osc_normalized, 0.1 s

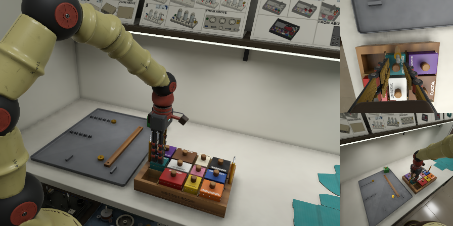R 525 34 960, 0 0 -100, 91 41 0, 34. Base. Camera -55 -549 1545, 65 61 -45, 71 -70 6

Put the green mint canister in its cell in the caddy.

[0.000, -0.001, 0.036, 0.000, 0.000, 0.000, 0.48, 0.000, 0.000, 0.000]
